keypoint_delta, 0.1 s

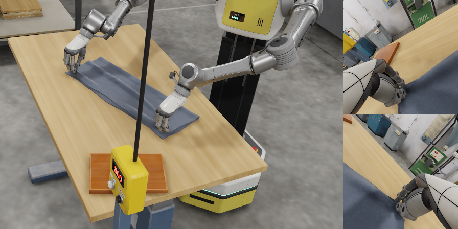R -290 1113 1776, -5 100 -7, -65 -9 -75, 0, tips 19 50 131, 26 63 136, 6 59 135, -11 54 131. L 108 1111 1422, 0 100 -1, 65 1 76, 0, tips 18 -48 132, 25 -62 136, 6 -59 135, -11 -53 131. Camera 1143, 8 59 80, 99 -13 0

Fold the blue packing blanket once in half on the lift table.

R498503497t504534479i494472486m499486493 L497502499t505463478i495529486m499513494r500500500
